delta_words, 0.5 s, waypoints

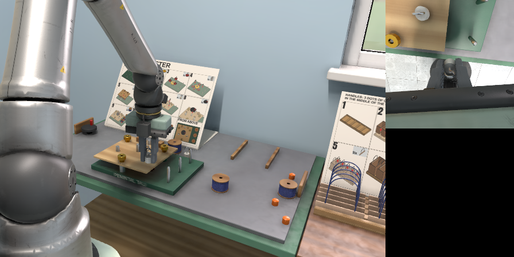R -99 425 828, 1 100 0, 97 -1 -25, 19. Base. Camera 539, 2 38 93, 100 -5 0

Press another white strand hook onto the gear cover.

R left 81 down 2 away 95 ccw 9 close 19 B500500500
